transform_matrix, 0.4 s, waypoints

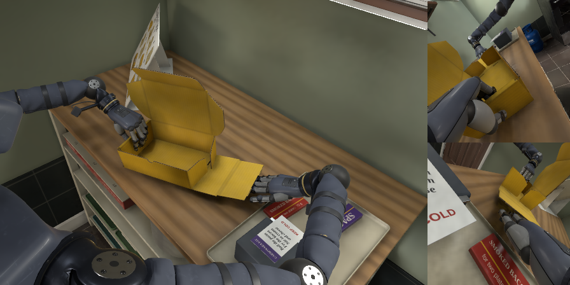R 559 -355 874, 0 14 -99, 3 99 14, 29, tips 55 104 74, 27 143 97, 4 153 103, -18 145 97, -40 121 88. L 558 118 920, -2 -27 -96, 8 96 -27, 3, tips 16 -37 122, 22 -55 125, 3 -54 124, -12 -54 121, -27 -55 109. Base. Camera -72 -450 1653, 69 31 -66, 44 -90 3
right matrix: -1.000 0.028 0.005 0.559 0.028 0.990 0.136 -0.355 -0.001 0.136 -0.991 0.874; gripper: 0.029; thumb: 0.055 0.104 0.074; index: 0.027 0.143 0.097; middle: 0.004 0.153 0.103; ring: -0.018 0.145 0.097; little: -0.040 0.121 0.088
left matrix: -0.997 0.077 -0.016 0.558 0.078 0.961 -0.267 0.118 -0.005 -0.267 -0.964 0.920; gripper: 0.003; thumb: 0.016 -0.037 0.122; index: 0.022 -0.055 0.125; middle: 0.003 -0.054 0.124; ring: -0.012 -0.054 0.121; little: -0.027 -0.055 0.109
base: 0.000 0.000 0.000

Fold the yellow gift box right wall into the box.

right matrix: -1.000 0.024 0.005 0.559 0.025 0.993 0.112 -0.351 -0.003 0.112 -0.994 0.878; gripper: 0.030; index: 0.027 0.144 0.096; middle: 0.004 0.154 0.101; little: -0.040 0.123 0.085
left matrix: -0.998 0.063 -0.008 0.558 0.064 0.994 -0.088 0.116 0.003 -0.088 -0.996 0.912; gripper: 0.000; thumb: 0.019 -0.063 0.110; index: 0.019 -0.033 0.114; middle: 0.004 -0.045 0.119; ring: -0.011 -0.048 0.119; little: -0.026 -0.055 0.109
